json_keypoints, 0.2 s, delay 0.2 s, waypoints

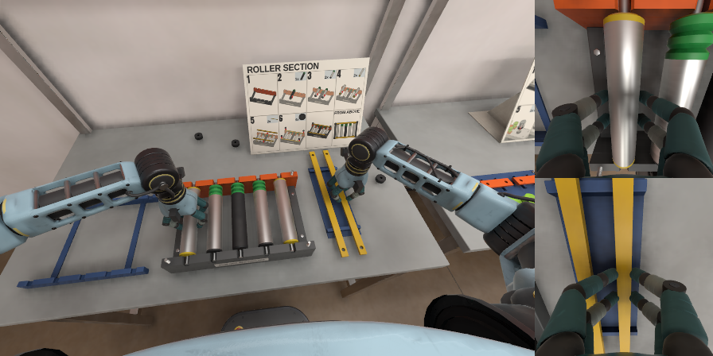R 454 -283 26, 0 0 -100, 0 -100 0, 12, tips 19 -14 130, 19 15 131, -19 15 131, -19 -14 130. L 400 175 63, 0 0 -100, 0 -100 0, 33, tips 18 24 130, 19 -25 131, -19 -25 131, -19 25 131. Base. Camera 126 -9 613, 58 -6 -81, -11 -99 0
{"right": {"points": [453.8, -283.0, 146.3, 454.0, -267.0, 26.3, 454.1, -299.4, 26.3], "thumb": [18.6, -13.9, 129.8], "index": [18.6, 14.6, 130.6], "middle": [-18.6, 14.7, 130.6], "ring": [-18.6, -13.9, 130.3]}, "left": {"points": [399.9, 174.2, 183.3, 400.2, 148.2, 63.2, 400.1, 200.9, 63.4], "thumb": [18.2, 24.2, 130.2], "index": [18.6, -24.7, 131.0], "middle": [-18.6, -24.5, 130.7], "ring": [-18.6, 24.6, 130.8]}, "base": [0.0, 0.0, 0.000]}

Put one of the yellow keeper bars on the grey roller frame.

{"right": {"points": [453.8, -282.9, 176.3, 454.0, -272.4, 56.3, 454.1, -294.0, 56.3], "thumb": [18.6, 8.0, 118.6], "index": [18.6, -19.3, 110.3], "middle": [-18.6, -19.2, 110.3], "ring": [-18.6, 19.3, 109.5]}, "left": {"points": [401.1, 174.6, 182.7, 401.0, 149.9, 62.6, 400.6, 199.9, 62.8], "thumb": [18.2, 25.7, 130.2], "index": [18.6, -25.3, 131.0], "middle": [-18.6, -25.1, 130.7], "ring": [-18.6, 26.1, 130.9]}, "base": [0.3, 0.8, -0.001]}
